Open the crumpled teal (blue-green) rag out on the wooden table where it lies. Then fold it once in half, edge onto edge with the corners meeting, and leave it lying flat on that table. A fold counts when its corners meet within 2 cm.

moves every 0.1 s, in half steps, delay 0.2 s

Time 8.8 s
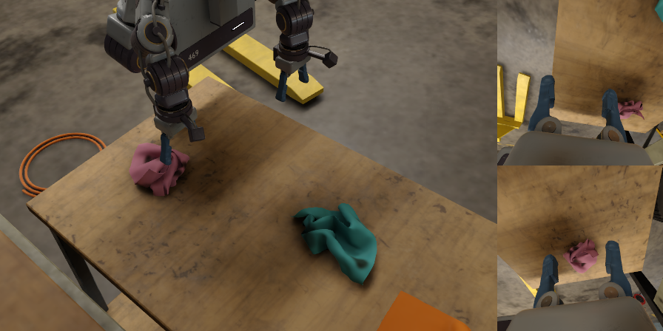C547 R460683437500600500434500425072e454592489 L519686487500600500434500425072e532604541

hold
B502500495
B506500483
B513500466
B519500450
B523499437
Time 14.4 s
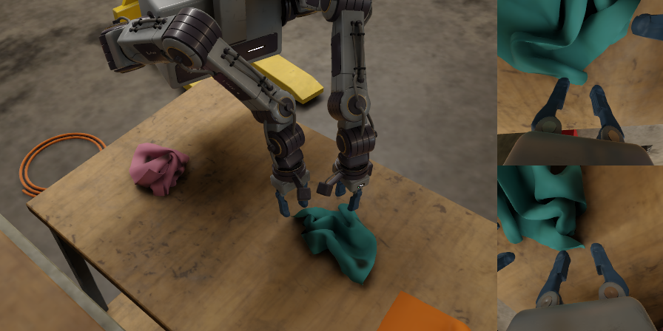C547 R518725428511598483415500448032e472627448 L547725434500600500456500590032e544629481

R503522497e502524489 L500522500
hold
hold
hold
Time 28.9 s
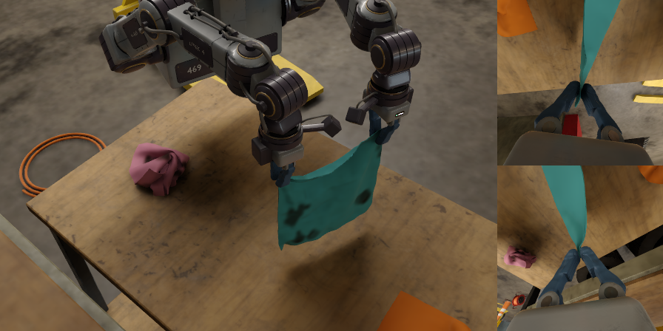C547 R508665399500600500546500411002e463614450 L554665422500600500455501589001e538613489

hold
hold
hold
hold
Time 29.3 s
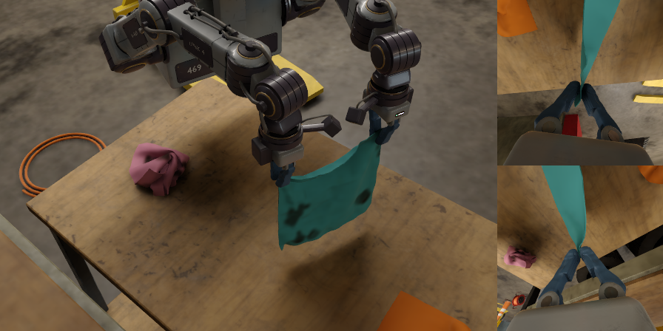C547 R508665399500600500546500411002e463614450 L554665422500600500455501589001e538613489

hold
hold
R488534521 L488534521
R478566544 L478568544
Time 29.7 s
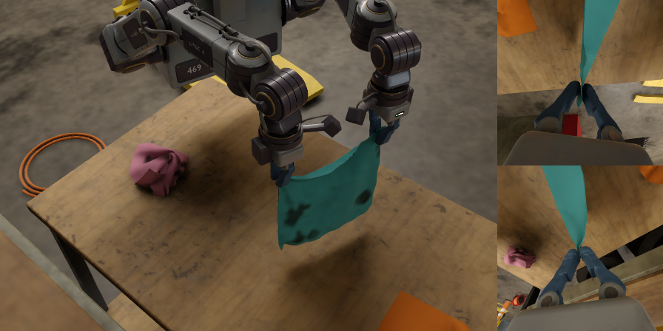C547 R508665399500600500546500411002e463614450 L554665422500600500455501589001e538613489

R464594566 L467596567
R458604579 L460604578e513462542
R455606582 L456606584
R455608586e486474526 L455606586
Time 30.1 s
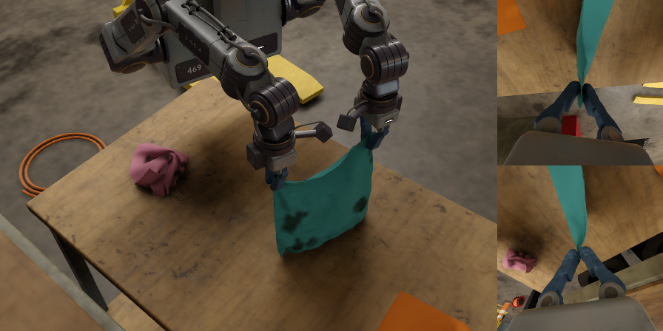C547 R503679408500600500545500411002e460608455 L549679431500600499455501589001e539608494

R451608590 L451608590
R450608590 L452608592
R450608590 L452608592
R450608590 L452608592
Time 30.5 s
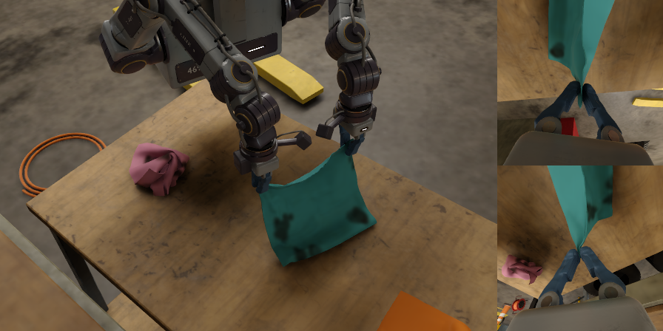C547 R497694420500600500545500411002e459604459 L543694443501600499455501589001e542605498

R450608592e513514489 L452608592
R451606590e513522478 L452606592
R455598586e517528475 L455598586
R458586579e517532471 L458586579
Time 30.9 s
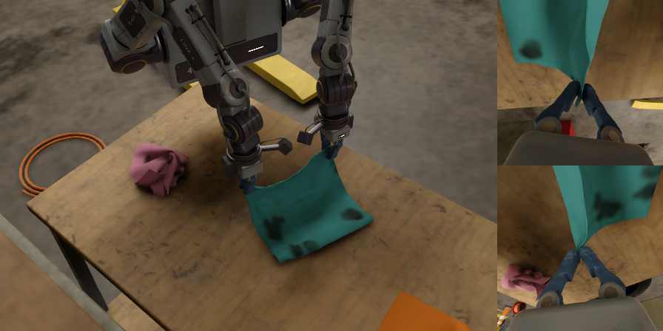C547 R490711434500600500545500411002e461606458 L536711457500600499455501589001e543607496

R461572574e514534469 L461574574
R463562569e517532475 L463562569
R468548558e515528482 L468548560
R473536550e512524485 L475536549
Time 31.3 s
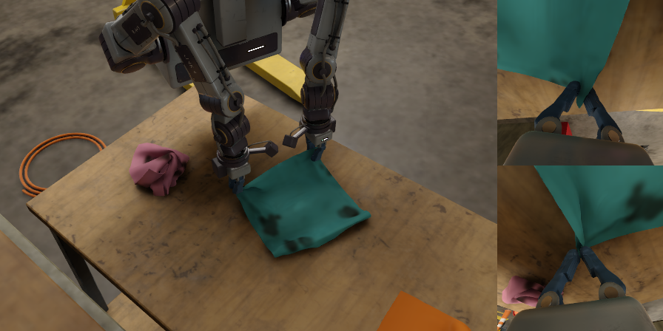C547 R484724446500600500545500411002e463611453 L530724469500600499455501589001e542612491

R484522531e504516488 L484522533
hold
hold
R499502503
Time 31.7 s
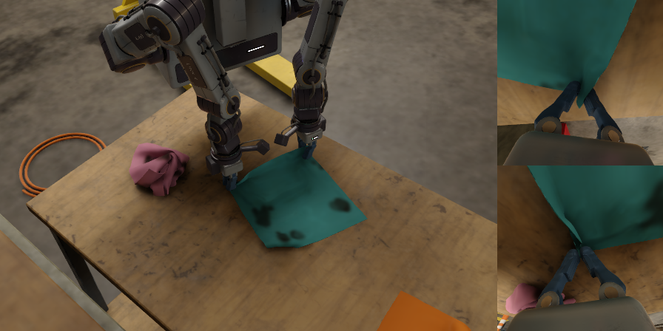C547 R480728452500600500545500411002e465614451 L527728476500600499455501589001e541615488

hold
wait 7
R500500500500500500530 L500500500500500500531
hold
hold
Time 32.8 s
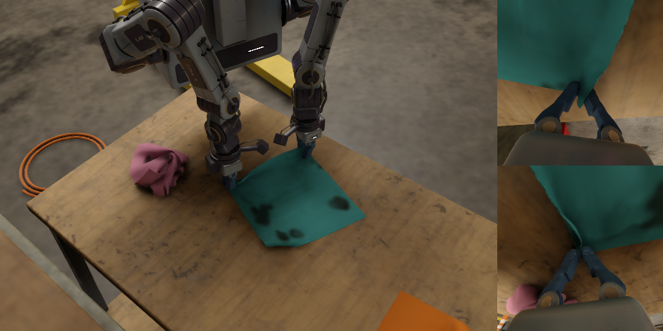C547 R480728453500600500545500411002e465614451 L527728476500600499455501589001e541615488

hold
hold
hold
hold
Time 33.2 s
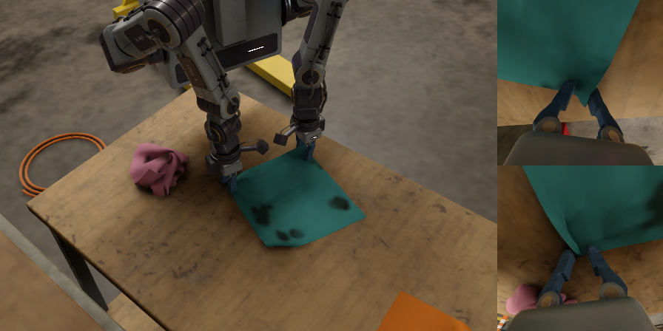C547 R480728453500600500545500411031e465614451 L527728476500600500455501589028e541615488

hold
R500490500 L500492500
R500466500 L500466500
R500438500 L500440500
R500420500 L500420500
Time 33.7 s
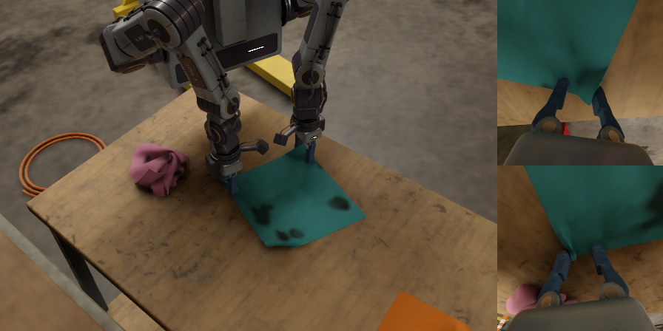C547 R480728453500600500545500411032e464613452 L527728476500600500455501589032e541614489

R500420500 L500420500
R500442500 L500442500
L500468500
hold
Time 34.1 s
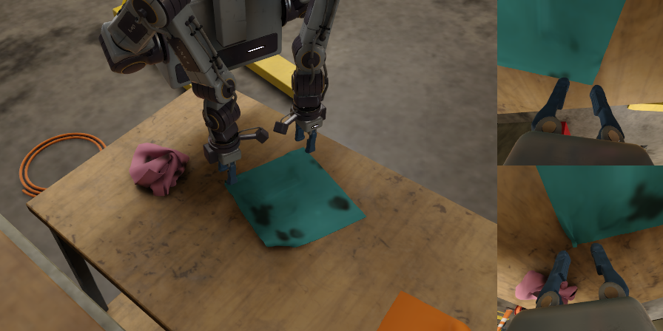C547 R480716452500600500545500411032e456604457 L527716476500600499455501589032e541605498

hold
hold
hold
R499530509500498500500 L493532515502498499500
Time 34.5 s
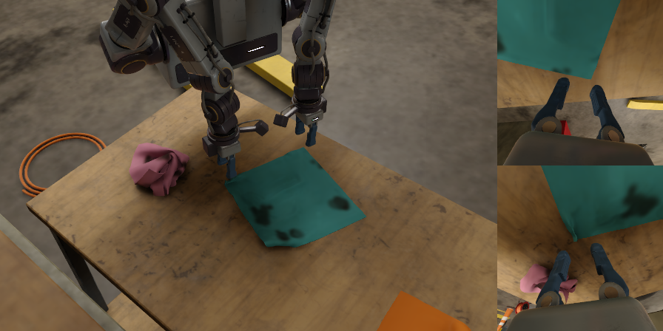C547 R480714452500600500545500411032e455603458 L527714476500600499455501589032e541604499

R499556515 L487562530
R500574517500496500500 L487580534500496500500
R498570513 L489576529
R498556507e534548471 L495560517
R499542504e520538472 L497544510
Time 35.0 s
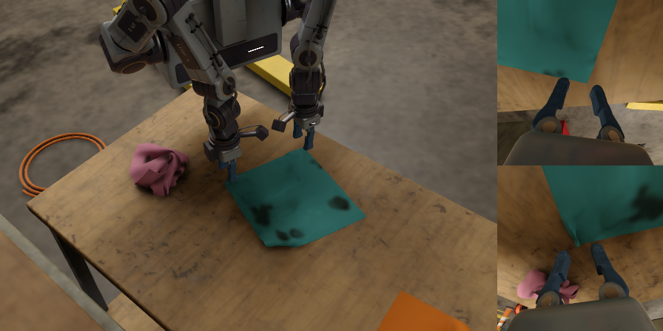C547 R480723454500600500547500412032e462610455 L525724480500600500453500588032e539611491

R500526500 L499526503500500500500
hold
hold
hold
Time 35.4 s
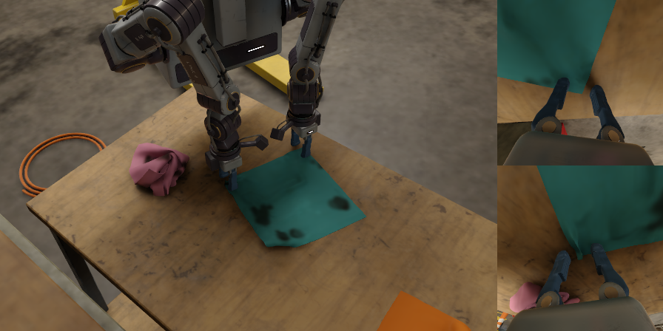C547 R480728455500600500547500412032e465615451 L525729481500600500453500588032e539615487

hold
hold
R500500500500500500468 L500504500501500502468
hold
hold
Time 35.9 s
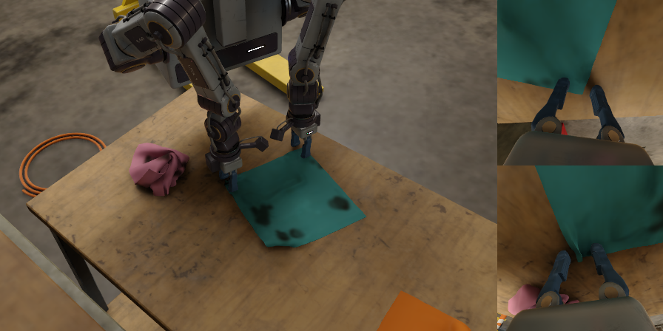C547 R480729455500600500547500412032e465615451 L525729481500600499453501588032e539615487

hold
R499500503
L499502503502500499500
hold
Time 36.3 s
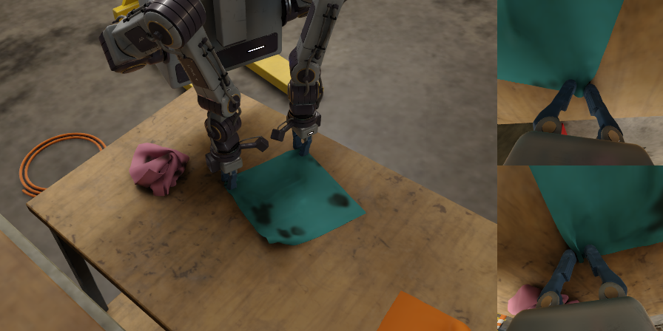C547 R480729455500600500547500412008e465615451 L525729481500600499453500588004e539616487

hold
hold
hold
hold
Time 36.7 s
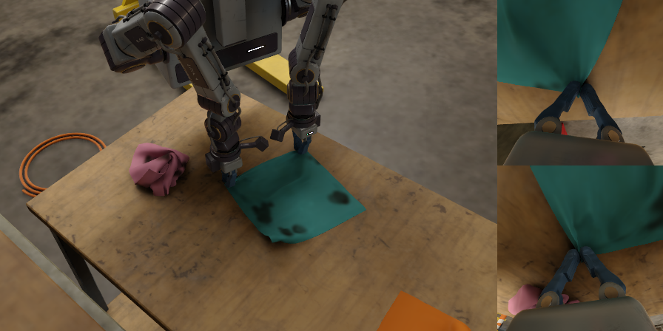C547 R480729455500600500547500412002e465615451 L525729481500600500453500588002e539616487

hold
hold
hold
hold
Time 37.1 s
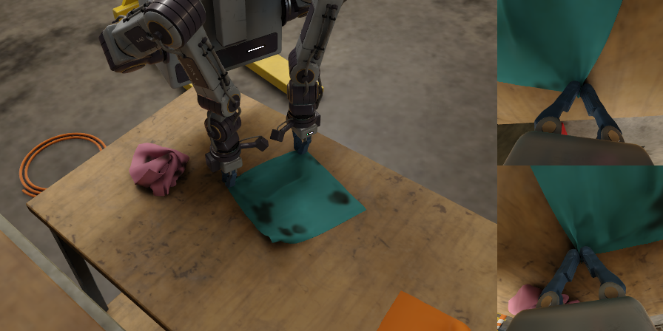C547 R480729455500600500547500412002e465615451 L525729481500600500453500588002e539616487

hold
hold
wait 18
R498456501 L500456500
R497412503 L500410500
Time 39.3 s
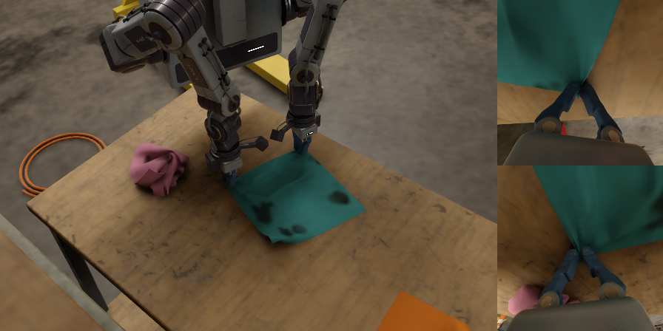C547 R480729455500600500547500412002e465615451 L525729481500600500453500588002e539616487

R497374503500502500500 L498370501
R496362506 L497356503500502500500
R494356506 L497352503e517410643
R493354509e368432554 L495350504e539434643
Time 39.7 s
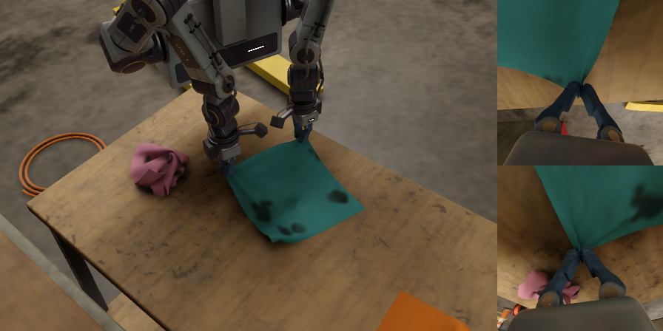C547 R480713455500600500547500411002e454602458 L525714481500600499453501588002e539602500

R493352511e358456532 L495350504503502501500e559460636
R491350512e359478510 L495350504e569482620
R491350512501502502500e371494502 L496350506e568498601
R490352512e391504499 L496352506e558506579
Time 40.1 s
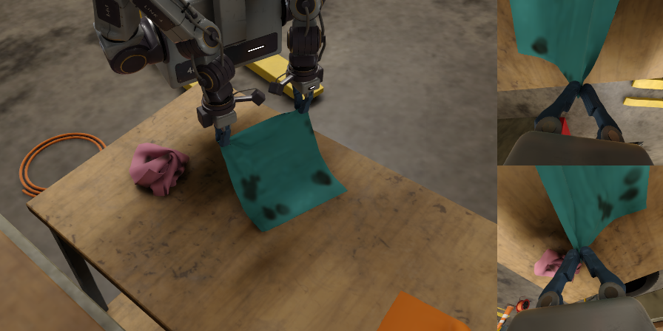C547 R479690457501600500547499412002e433593465 L524690482500600499454501589002e547594522

R490370512e420508495 L494370506e545510554
R490394512e446510492 L494394506e530510532
R493432509e472508493 L496432506e517506513
R496462506
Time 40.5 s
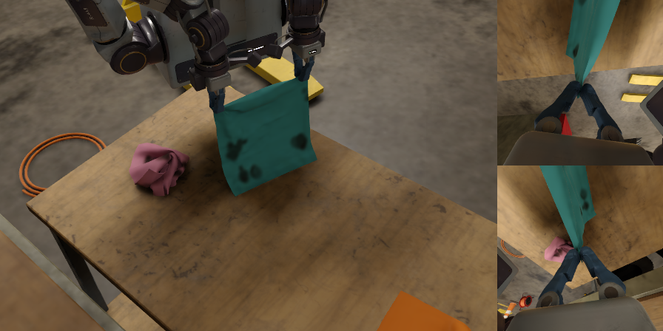C547 R477669458501600500546499411002e418594465 L523669482500600499454501589002e555595533

L499486503
hold
L500498500500502500500
hold
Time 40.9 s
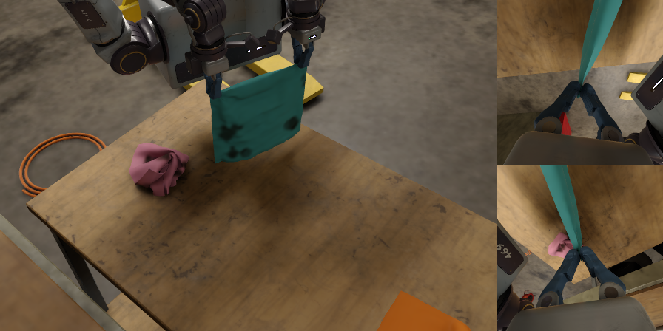C547 R477665459500600500546500411002e417594465 L523665483500600500454500589002e556595533

hold
hold
hold
hold
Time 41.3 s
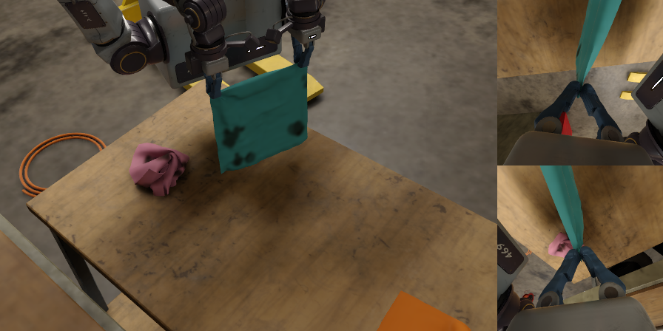C547 R477665459500600500546500411002e417594465 L523665483500600500455500589002e556595533

hold
hold
hold
hold
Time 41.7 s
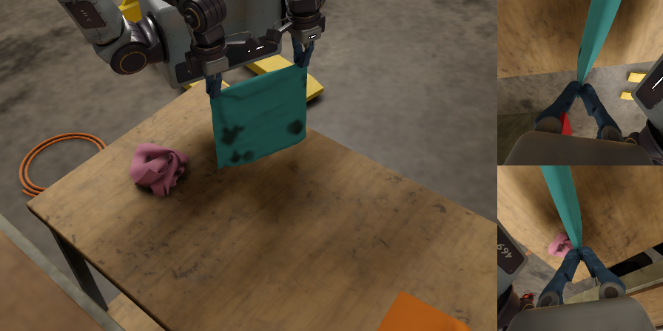C547 R477665459500600500546500411002e417594465 L523665483500600500455500589002e556595533

hold
hold
hold
hold
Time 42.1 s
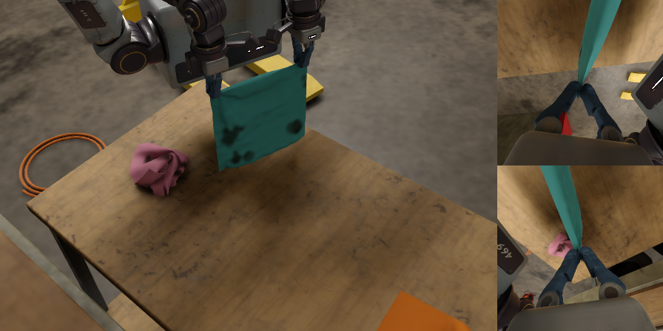C547 R477665459500600500546500411002e416594465 L523665483500600500455500589002e556595533

hold
hold
hold
hold
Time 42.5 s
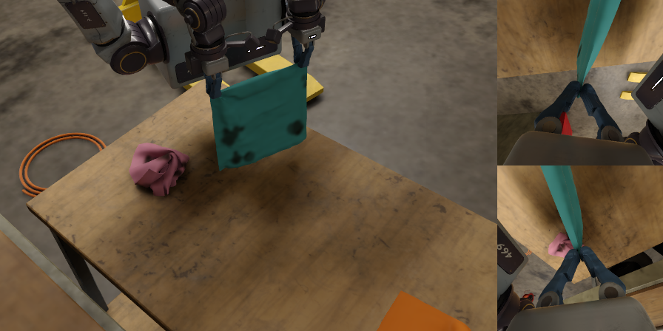C547 R477665459500600500546500411002e416594465 L523665483500600500455500589002e556595533

hold
hold
hold
hold
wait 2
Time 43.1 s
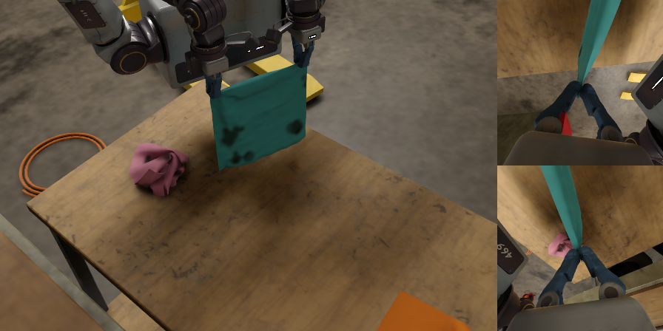C547 R477665459500600500546500411002e416594465 L523665483500600500455500589002e556595533

hold
hold
hold
hold
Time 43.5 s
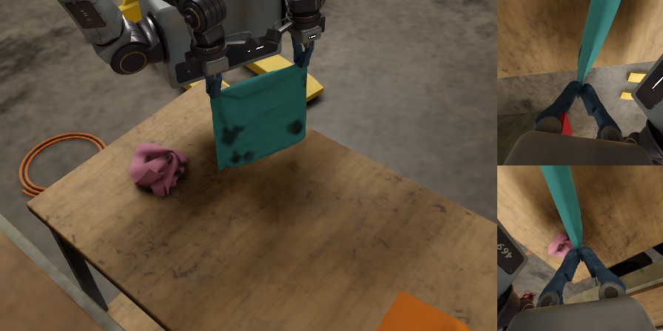C547 R477665459500600500546500411002e417594465 L523665483500600500455500589002e556595533

hold
hold
hold
hold
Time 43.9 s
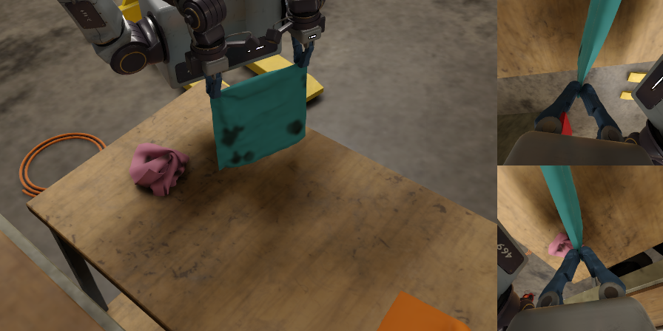C547 R477665459500600500546500411002e417594465 L523665483500600500455500589002e556595533

hold
hold
hold
hold
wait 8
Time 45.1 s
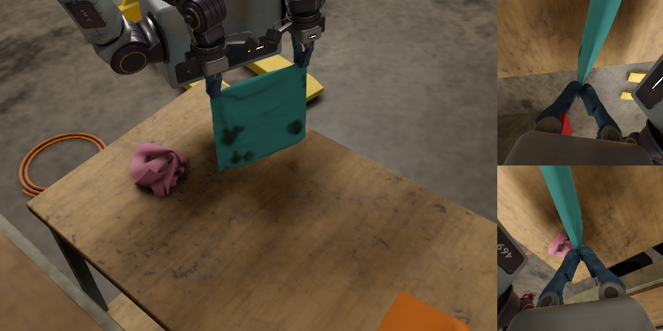C547 R477665459500600500546500411002e416594465 L523665483500600500455500589002e556595533

R512534479e524514461 L511534477e517514458
R522568456e548528427 L524566455e531530421
R536596434e568538412 L536594434e533542397
R541604424e573542420 L543604423
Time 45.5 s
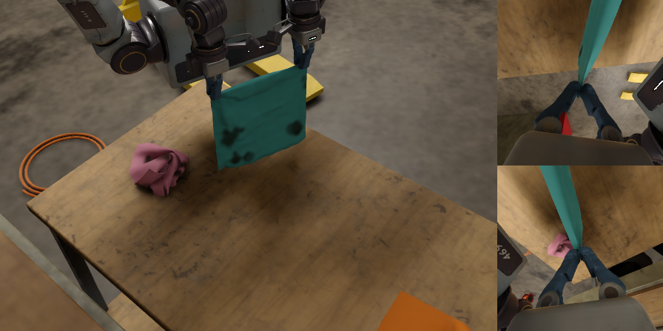C547 R478668457500600501546501411002e419596460 L524668481500600501455499589002e558597529

R543608419 L544610421
R544610416 L546612415
R547612411 L549612412
R546612409 L550612410
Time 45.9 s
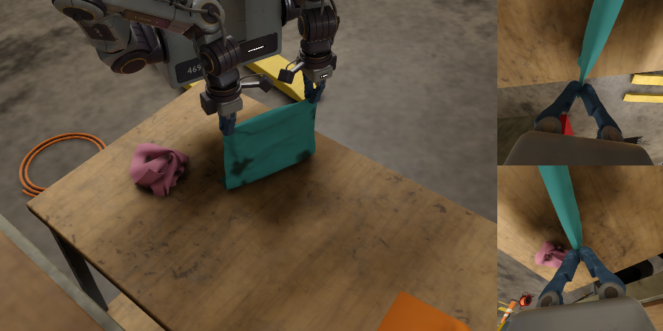C547 R484685445499600501546501411002e431602449 L530685468499600501455499589002e560604513

R546612409 L551612412
R546612409 L550612410
R548610408 L550610410
R548608408 L550608410
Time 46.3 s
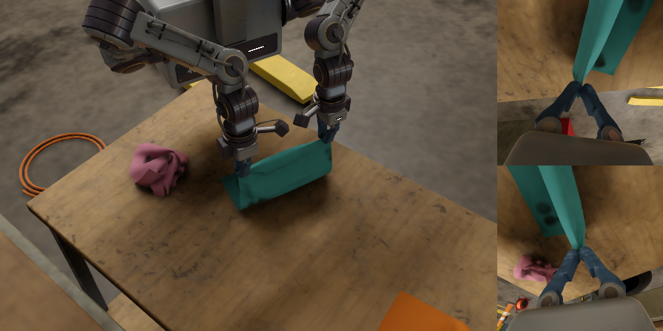C547 R491702431499600501546501411002e444612441 L537702454499600501455498589002e559614498

R545600412 L548600415
R541590419 L544590421
R539576426 L539576426
R537564431 L537564431
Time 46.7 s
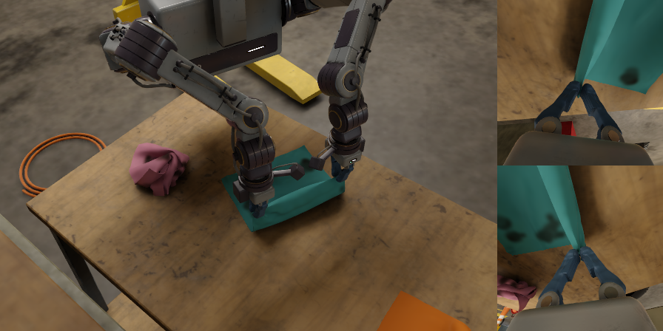C547 R499719416499600501545501411002e455626436 L545719439499600501455499589002e556626487

R532550440 L533550439
R527538450 L529538449
R518524466 L518522466
L510512481
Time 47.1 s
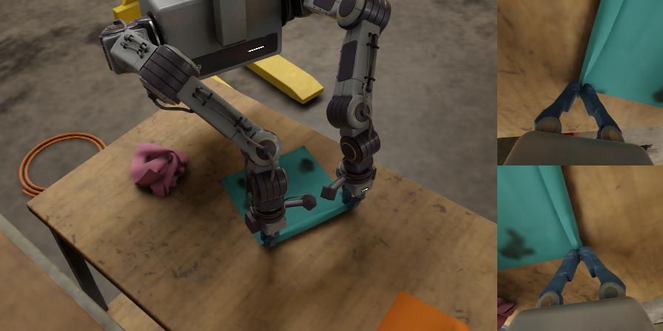C547 R503727408499600501546501411002e462636436 L550727431500600501455499589002e552637481

hold
hold
hold
hold
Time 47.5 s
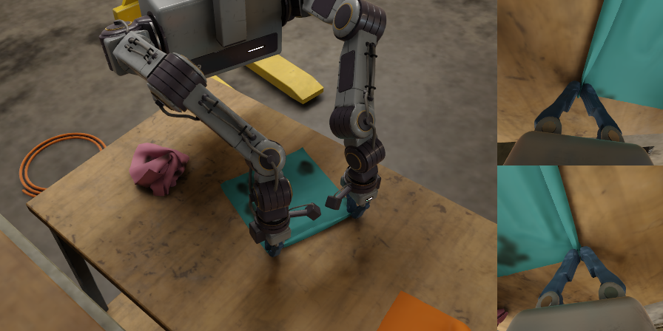C547 R504728405500600500546500411002e464639436 L551728429500600500455500589002e551639480

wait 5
R500500500500500500530 L500500500500500500530
hold
hold
hold
hold
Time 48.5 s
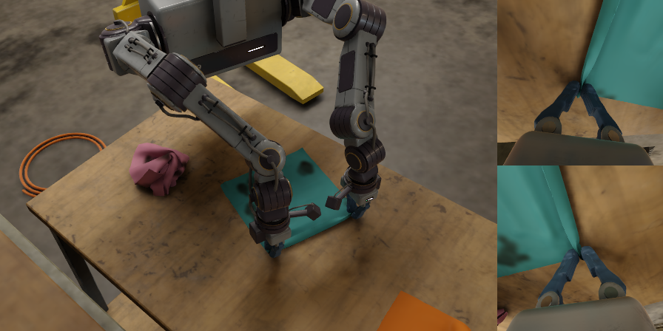C547 R504728405500600500546500411012e464639436 L551728429500600500455500589008e551639480

hold
hold
hold
R500498500 L500498500
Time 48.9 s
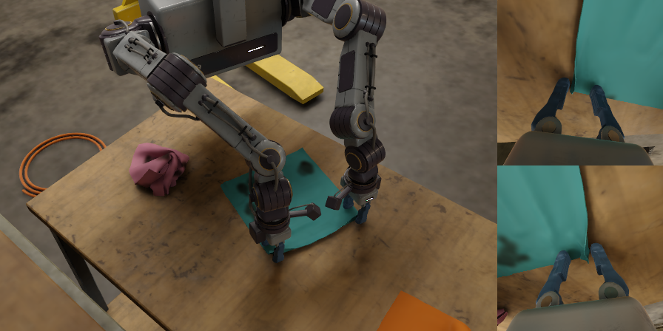C547 R504728405500600500546500411032e464639436 L551728429500600500455500589032e551639480

R500480500 L500480500
R500452500 L500452500
R500428500 L500428500
R499414498 L500414500
R500430500 L500428500
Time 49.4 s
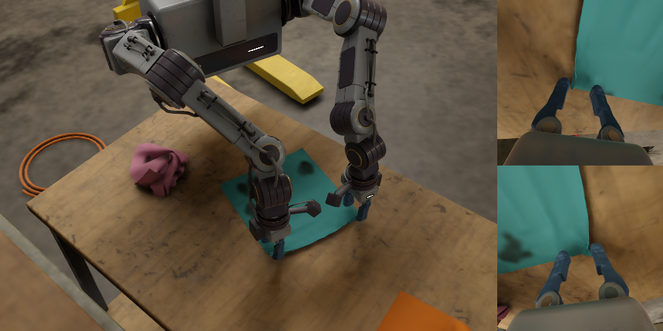C547 R504723405500600500546500411032e463635436 L551723429500600500455500589032e551635481

R500454500
L500480500
hold
L500498500
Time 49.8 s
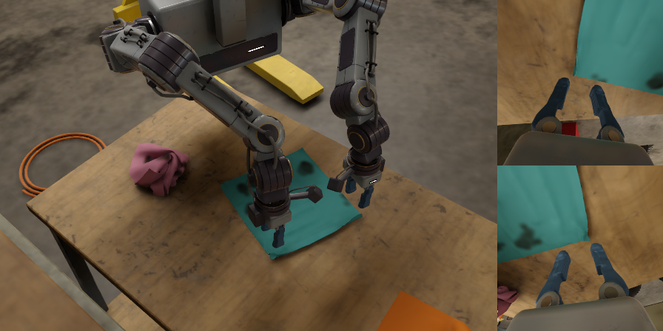C547 R504714405500600500546500411032e461629438 L551714429500600500455500589032e551629483

hold
R500502500 L500500500500500500496
R505524490 L506524492500498500500
R513556476500498500500 L513556478500496500500
R515576471 L517576475
